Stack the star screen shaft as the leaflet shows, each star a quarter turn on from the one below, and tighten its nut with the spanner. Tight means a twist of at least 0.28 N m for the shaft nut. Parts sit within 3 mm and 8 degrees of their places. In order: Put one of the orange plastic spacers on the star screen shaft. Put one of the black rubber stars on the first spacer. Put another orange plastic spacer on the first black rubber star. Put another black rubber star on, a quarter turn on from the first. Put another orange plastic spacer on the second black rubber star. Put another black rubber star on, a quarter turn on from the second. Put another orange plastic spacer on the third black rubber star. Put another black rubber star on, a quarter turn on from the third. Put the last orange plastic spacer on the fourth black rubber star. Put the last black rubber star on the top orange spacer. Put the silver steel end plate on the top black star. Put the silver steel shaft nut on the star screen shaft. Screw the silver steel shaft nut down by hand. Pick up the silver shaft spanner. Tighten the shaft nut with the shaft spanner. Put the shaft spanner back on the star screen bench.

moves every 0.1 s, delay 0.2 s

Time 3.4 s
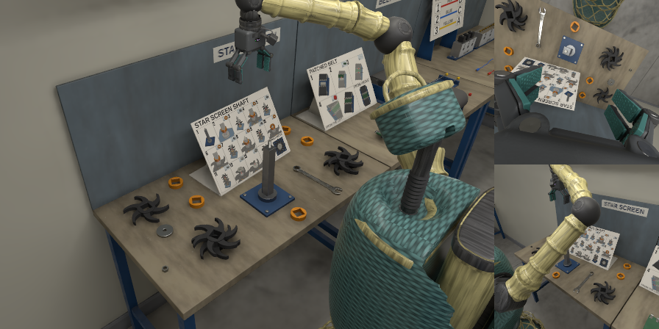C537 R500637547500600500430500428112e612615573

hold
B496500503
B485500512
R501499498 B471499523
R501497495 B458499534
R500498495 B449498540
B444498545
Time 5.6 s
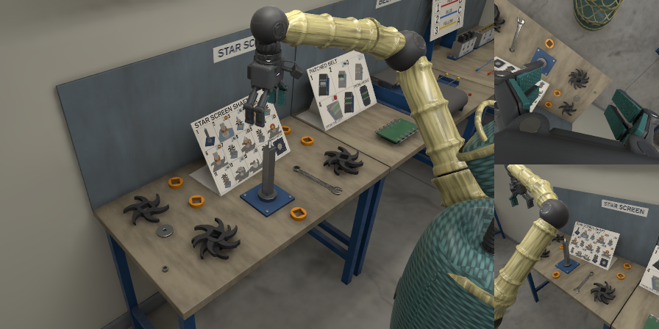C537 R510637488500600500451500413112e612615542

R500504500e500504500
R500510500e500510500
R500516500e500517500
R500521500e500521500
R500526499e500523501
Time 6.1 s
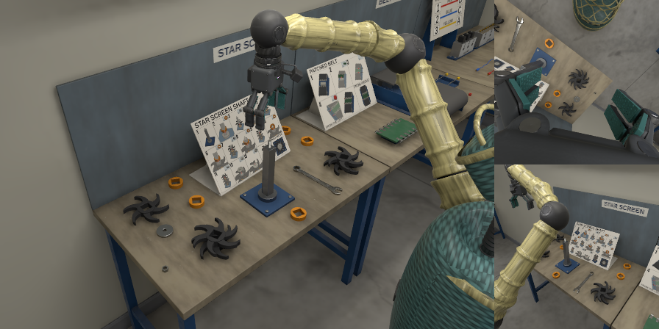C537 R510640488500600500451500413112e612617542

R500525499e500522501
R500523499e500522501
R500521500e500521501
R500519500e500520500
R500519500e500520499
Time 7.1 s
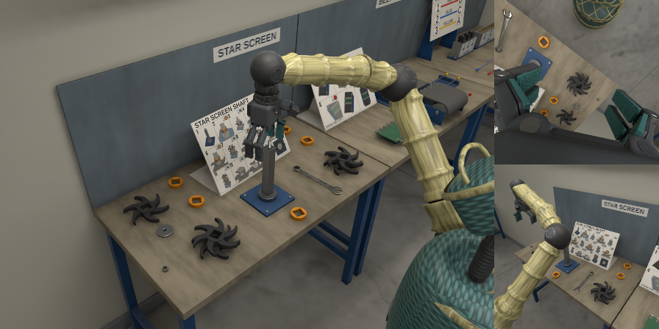C537 R510664488500600500451500413112e612640542

R500519500e500520499
R500514500e500519498
R500508499e499512498
R500502499
hold
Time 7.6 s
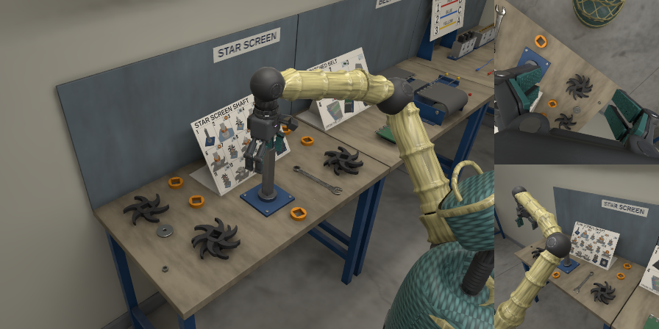C537 R511674488500600500451500413112e612651542

hold
hold
hold
R507508502499502498472
R516517506497505496500
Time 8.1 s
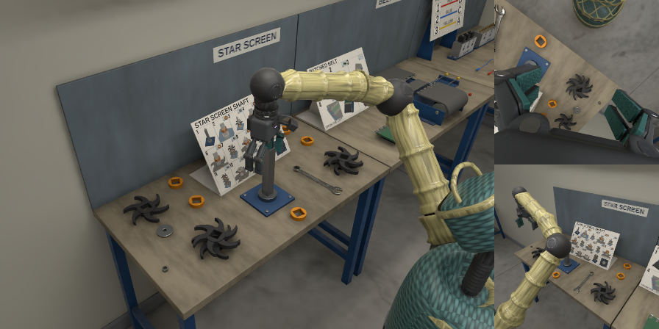C537 R510674488500600500451500413112e612652542

R523526512495509493500
R528532515494512491500
R530534515493513490500
R531533516492513490500
R529532518491513491500
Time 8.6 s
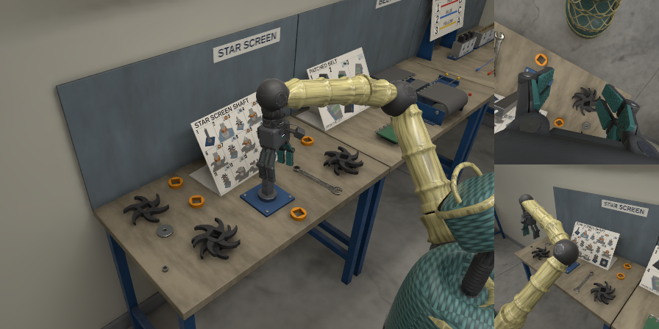C537 R521687493510599492438500421084e619657549

R526532519490514491500
R524532519490514491500
R522532519490513491500
R521531520490513492500
R519530522489513493500
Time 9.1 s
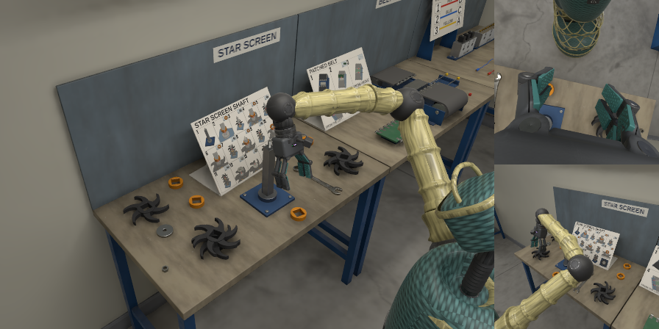C537 R536705503522593471420500440084e632670563

R517530525489513494500
R514530526489513495500
R513531525488513495500
R511532524488513495500
R506537524489513496500
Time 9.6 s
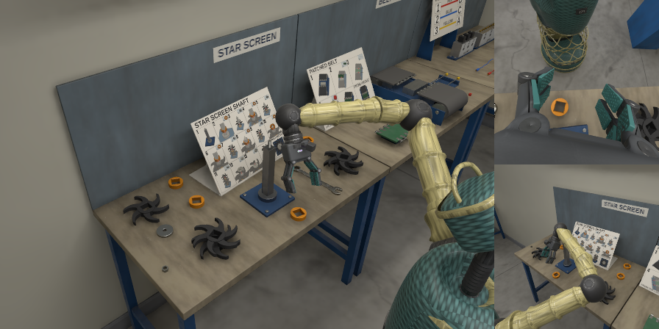C537 R546721517522582446408500462084e647687575

R500540523489513497500
R494537518490511498500
R491530513492509498500
R493522506495506499500
R498515502498503500500
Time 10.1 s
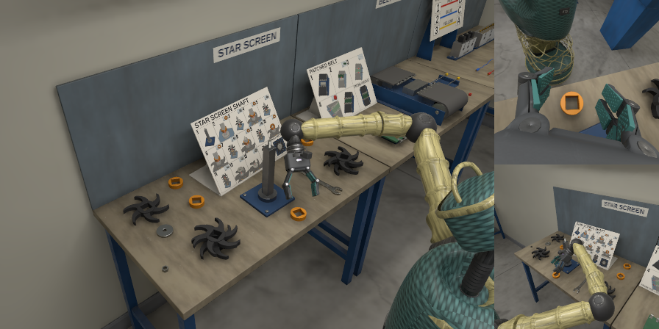C537 R546741529512567427401500484084e659704581

R500508500
hold
hold
hold
hold
hold
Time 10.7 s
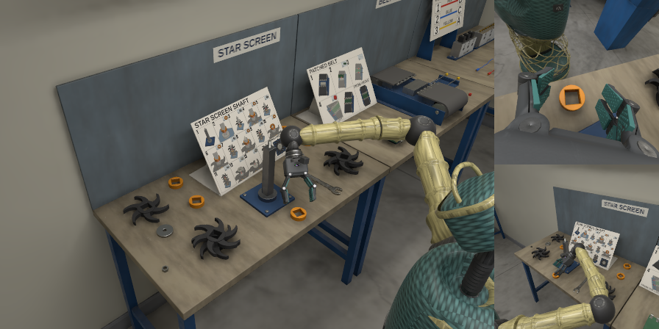C537 R545747530510564424401500488084e660708582

hold
R500499499
hold
R500500499
R500500499
R500501498
R500508493
R500517488
R499522490
R499522495
